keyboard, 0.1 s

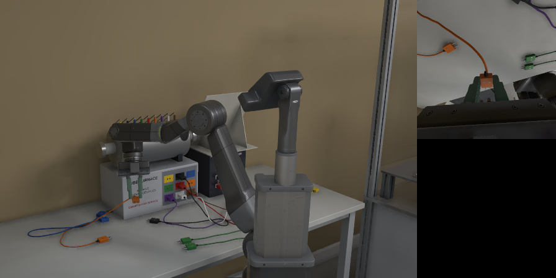R -254 616 1535, 10 91 -39, 97 0 24, 24. Base. Camera 781, 0 25 97, 100 -1 0

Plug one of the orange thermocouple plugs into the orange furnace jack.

> d19 r4 w6 e8 x24
